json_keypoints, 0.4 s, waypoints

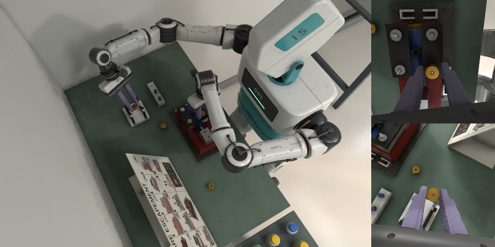R 545 -269 1002, -16 43 -89, 94 35 0, 25. L 295 -126 945, 0 0 -100, -99 -14 0, 34. Base. Camera 632 372 2118, -19 -38 -91, -88 48 -1
{"right": {"points": [564.2, -320.5, 1108.5, 524.0, -277.0, 1001.8, 565.9, -261.3, 1001.8]}, "left": {"points": [294.2, -126.7, 1064.6, 267.9, -130.0, 944.5, 321.2, -122.6, 944.7]}, "base": [0.0, 0.0, 0.000]}

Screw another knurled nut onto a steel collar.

{"right": {"points": [548.1, -314.4, 1109.5, 518.3, -267.5, 1002.7, 537.2, -259.9, 1002.7]}, "left": {"points": [297.7, -118.3, 1104.6, 266.7, -126.0, 984.5, 329.5, -110.1, 984.7]}, "base": [0.1, 0.0, 0.000]}
